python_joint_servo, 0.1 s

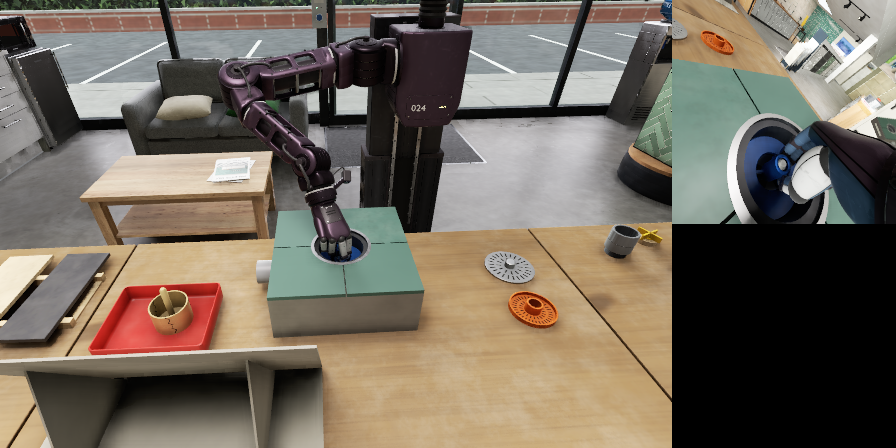R joints 80 77 -107 119 50 -36 39, 438 -264 74, 1 0 -100, 93 37 1, 4, tips 4 32 101, 17 52 106, 6 45 102, -8 36 47, -18 36 43. Torso joints 730. Base. Camera 1027 -313 567, -82 6 -57, 8 100 -1
arm.servo_j([1.398, 1.350, -1.869, 2.074, 0.865, -0.622, 0.684])
arm.gripper.move(0.004)
arm.move_thumb(0.004, 0.032, 0.101)
arm.move_index(0.017, 0.052, 0.106)
arm.move_middle(0.006, 0.045, 0.102)
arm.move_ring(-0.008, 0.036, 0.047)
arm.move_little(-0.018, 0.036, 0.043)
torso.move(0.730)
base.move(0.000, 0.000, 0.000)

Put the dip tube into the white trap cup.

arm.servo_j([1.394, 1.345, -1.871, 2.081, 0.860, -0.624, 0.692])
arm.gripper.move(0.032)
arm.move_thumb(0.012, 0.014, 0.103)
arm.move_index(0.018, 0.065, 0.105)
arm.move_middle(0.007, 0.061, 0.104)
arm.move_ring(-0.008, 0.035, 0.050)
arm.move_little(-0.018, 0.034, 0.045)
